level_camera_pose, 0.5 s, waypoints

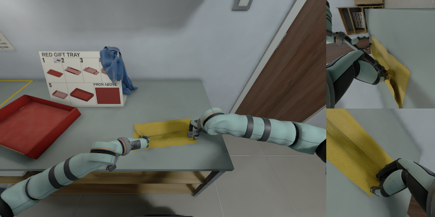R 141 510 307, 0 99 -17, -14 17 98, 25, tips 13 21 105, 18 58 106, 3 58 105. L -90 506 288, 0 67 74, -100 2 -2, 0, tips 13 -32 104, 17 -39 104, 6 -39 105. Base. Head 0 36. Camera 1316, 0 73 68, 100 0 0
R535628327500599483486517598025t500500500i500500500m500500500 L477627322500567574400502498000t500500500i500500500m500500500 B500500500 E500500

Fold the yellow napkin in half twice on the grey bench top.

R536627324500598483486517598025 L477628321500567574400502498000t503481492i499513493m498506497 E501501
